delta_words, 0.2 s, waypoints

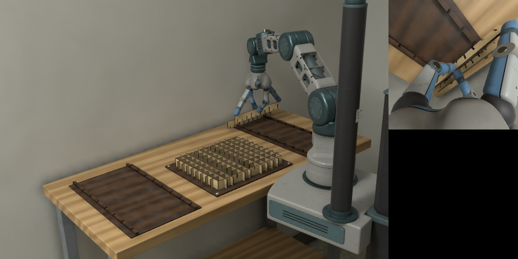R 230 709 1973, 0 100 0, -61 0 79, 0, tips 0 -6 156, 119 0 142, 0 10 156, -119 0 142. Base. Camera 776, -2 37 93, 100 4 0

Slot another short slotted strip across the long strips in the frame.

R left 10 up 12 near 19 ccw 4t500527478i493500505m500460464r507500505 B500500500
